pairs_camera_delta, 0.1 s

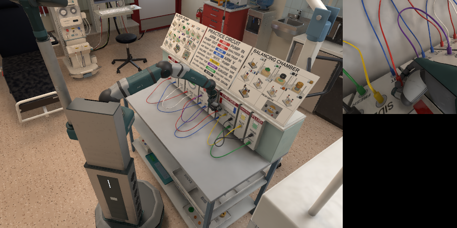R 339 -18 1581, 71 68 20, -42 17 89, 0, tips 21 36 105, 18 57 108, 7 45 63. Base. Camera 1978, 0 -77 -64

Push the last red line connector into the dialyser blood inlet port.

position x=+8 y=-3 z=+0 rotation rx=+0.3 ry=+0.2 rz=-0.2 grip=-1 thumb thumb_x=-1 thumb_y=+17 thumb_z=-10 index index_x=+4 index_y=-17 index_z=-11 middle middle_x=+0 middle_y=+0 middle_z=+0 | base forward=+0 left=+0 turn_left=+0.0
